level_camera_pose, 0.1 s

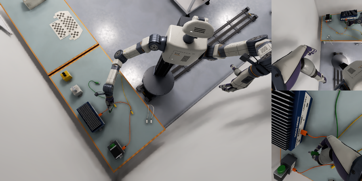R -162 1352 154, 23 32 -92, -28 93 25, 3, tips 15 32 124, 16 57 126, 7 44 65, -10 43 58, -22 41 53. L 515 729 259, 0 87 49, 31 -46 83, 96, tips 15 12 123, 21 -106 124, 4 -106 125, -13 -107 122, -28 -104 102. Base. Camera 1450, 5 97 24, 100 -5 0
R460838288523532408472593525003t500500500i500500500m500500500r500500500l500500500 L629682315500587549531454583096t500500500i500500500m500500500r500500500l500500500 B500500500

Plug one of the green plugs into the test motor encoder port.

R459843282514523404483596521000t500506499i501493498r500499499
